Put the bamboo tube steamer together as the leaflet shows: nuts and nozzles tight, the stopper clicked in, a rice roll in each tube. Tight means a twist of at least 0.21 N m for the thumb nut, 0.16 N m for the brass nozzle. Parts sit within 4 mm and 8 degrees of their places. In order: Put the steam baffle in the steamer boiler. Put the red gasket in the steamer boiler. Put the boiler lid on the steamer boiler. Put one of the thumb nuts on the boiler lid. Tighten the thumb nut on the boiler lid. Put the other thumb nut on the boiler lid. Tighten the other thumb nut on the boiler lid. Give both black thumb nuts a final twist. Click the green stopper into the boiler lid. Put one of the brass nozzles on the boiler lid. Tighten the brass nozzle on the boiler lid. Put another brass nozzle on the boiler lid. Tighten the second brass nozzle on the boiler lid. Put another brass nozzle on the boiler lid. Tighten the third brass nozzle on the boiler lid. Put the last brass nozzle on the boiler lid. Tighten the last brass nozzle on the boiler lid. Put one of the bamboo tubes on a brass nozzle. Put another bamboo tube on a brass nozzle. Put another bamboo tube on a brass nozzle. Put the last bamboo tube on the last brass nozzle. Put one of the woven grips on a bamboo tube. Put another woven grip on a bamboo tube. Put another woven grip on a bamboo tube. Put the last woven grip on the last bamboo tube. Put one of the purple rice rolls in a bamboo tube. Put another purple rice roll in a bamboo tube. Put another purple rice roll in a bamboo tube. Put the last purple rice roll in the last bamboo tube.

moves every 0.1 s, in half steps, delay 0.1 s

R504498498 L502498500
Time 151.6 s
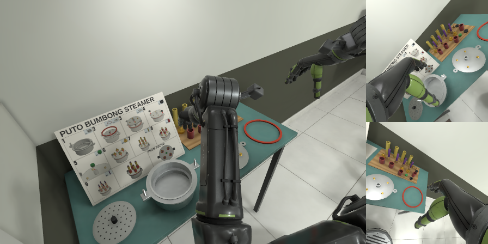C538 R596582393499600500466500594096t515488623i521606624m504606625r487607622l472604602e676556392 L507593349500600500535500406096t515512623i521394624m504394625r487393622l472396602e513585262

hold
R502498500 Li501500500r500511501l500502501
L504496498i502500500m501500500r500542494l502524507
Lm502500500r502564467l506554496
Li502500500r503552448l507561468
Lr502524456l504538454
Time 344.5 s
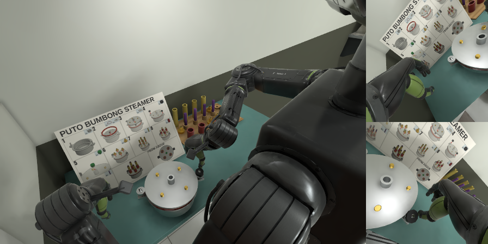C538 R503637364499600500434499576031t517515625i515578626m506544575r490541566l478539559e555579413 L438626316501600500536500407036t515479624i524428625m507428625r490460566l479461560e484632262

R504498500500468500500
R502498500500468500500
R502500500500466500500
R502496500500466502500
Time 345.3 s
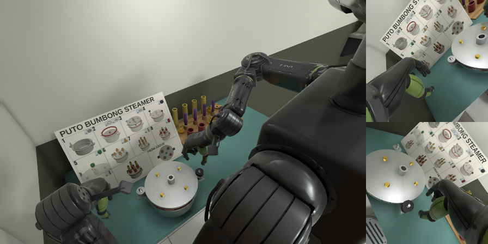C538 R503637365499600500407499536030t515516625i515578626m506544575r490541566l478539559e565572421 L438626316501600500536500407036t515479624i524428625m507428625r490460566l479461560e484631261

hold
hold
Rt500505500i500494500
hold
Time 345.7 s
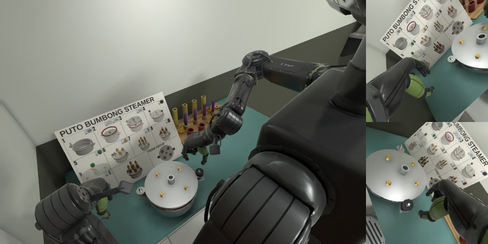C538 R503637365499600500406499534030t515516625i515578626m506544575r490541566l478539559e565571421 L438626316501600500536500407036t515479624i524428625m507428625r490460566l479461560e484632262

Rt500505500i500494500
Rt500505500i500494500
Rt500505500i500494500
Rt500505500i500494500
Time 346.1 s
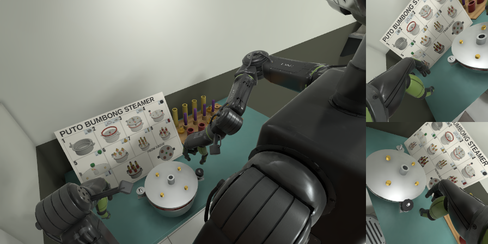C538 R503637365499600499406499534020t516522625i515570626m506544575r490541566l478539559e565571421 L438626316501600500536500407036t515479624i524428625m507428625r490460566l479461560e484632262

Rt499506500i500494500
Rt499506500i500494500
Rt499506500i500493500
Rt500506500i501493500
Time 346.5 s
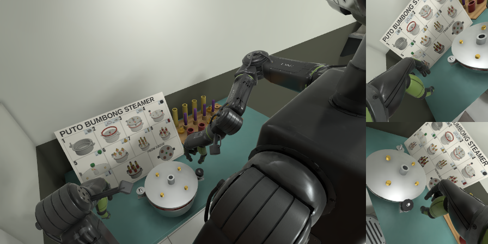C538 R503637365499600499406499534009t515529625i515562626m506544575r490541566l478539559e565571421 L438626316501600500536500407036t515479624i524428625m507428625r490460566l479461560e484632262

Rt500506500i501493500
Rt500506500i501493500
Rt500506499i501494499
Rt500506499
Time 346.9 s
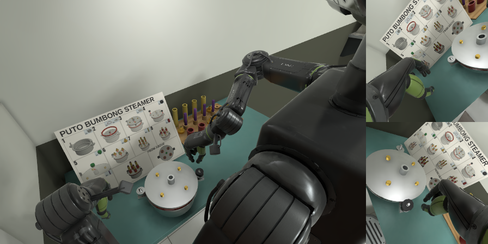C538 R503637365499600499406499534000t515536625i516554626m506544575r490541566l478539559e565571421 L438626316501600500536500407036t515479624i524428625m507428625r490460566l479461560e484632262

Rt500506499
Rt500505500i500499500
Rt500502499i500497499m500500499
Rt501513495i502485494m500500498r500500498l501500499
Rt503524489i505474488m500500497r500500497l501500497
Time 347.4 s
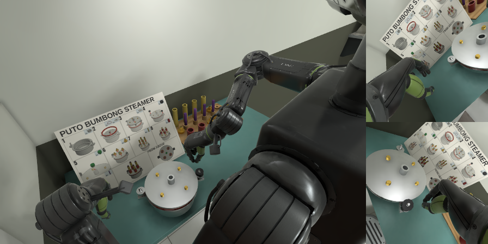C538 R503637365499600499406499534000t515540625i517552626m506544574r490541566l478539559e565571421 L438626316501600500536500407036t515479624i524428625m507428625r490460566l479461560e484632262

Rt505532484i507468482m500500497
Rt505531484m500500497r500500497l501500497
Rm500500497r500500497l500500498
Rm500500497l500500498
